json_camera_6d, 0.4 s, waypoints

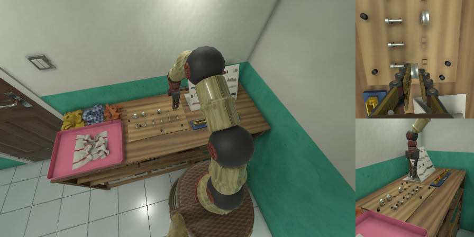R -21 -100 1015, -1 52 86, -24 -83 50, 16. Base. Camera 931, 0 -52 -85
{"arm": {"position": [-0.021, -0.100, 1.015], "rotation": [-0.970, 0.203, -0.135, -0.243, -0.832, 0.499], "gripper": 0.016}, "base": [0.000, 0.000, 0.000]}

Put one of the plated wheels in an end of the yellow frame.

{"arm": {"position": [0.133, -0.071, 0.986], "rotation": [-0.970, 0.207, -0.129, -0.244, -0.829, 0.503], "gripper": 0.008}, "base": [0.000, 0.000, 0.000]}
